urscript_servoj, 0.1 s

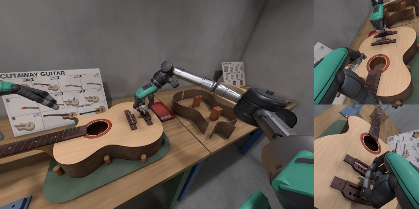R joints 95 55 -79 87 122 -74 -56, 529 -180 1007, 1 7 -100, 8 99 8, 0, tips 18 40 105, 19 54 107, 7 45 63, -10 43 56, -22 42 51. L joints 66 51 -28 105 100 -83 -9, 483 154 1102, -6 -27 -96, -53 82 -20, 96, tips 15 12 123, 21 -106 124, 4 -106 125, -13 -107 122, -28 -104 102. Torso joints 232. Base. Camera 144 -42 1304, 74 -41 -54, -45 -89 6
servoj([1.6622, 0.9595, -1.3811, 1.5128, 2.1212, -1.2930, -0.9795]) # right
rq_move(255) # right
set_thumb([0.018, 0.040, 0.105]) # right
set_index([0.019, 0.054, 0.107]) # right
set_middle([0.007, 0.045, 0.063]) # right
set_ring([-0.010, 0.043, 0.056]) # right
set_little([-0.022, 0.042, 0.051]) # right
servoj([1.1453, 0.8965, -0.4903, 1.8334, 1.7469, -1.4514, -0.1628]) # left
rq_move(0) # left
set_thumb([0.015, 0.012, 0.123]) # left
set_index([0.021, -0.106, 0.124]) # left
set_middle([0.004, -0.106, 0.125]) # left
set_ring([-0.013, -0.107, 0.122]) # left
set_little([-0.028, -0.104, 0.102]) # left
set_torso([0.232])
set_base([0.000, 0.000, 0.0000])

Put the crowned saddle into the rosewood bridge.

servoj([1.6566, 0.9744, -1.3989, 1.5048, 2.1311, -1.2889, -1.0144]) # right
set_thumb([0.019, 0.044, 0.103]) # right
set_index([0.020, 0.051, 0.105]) # right
set_ring([-0.011, 0.042, 0.056]) # right
servoj([1.1465, 0.8962, -0.4907, 1.8325, 1.7466, -1.4521, -0.1629]) # left
set_base([0.000, 0.000, 0.0004])
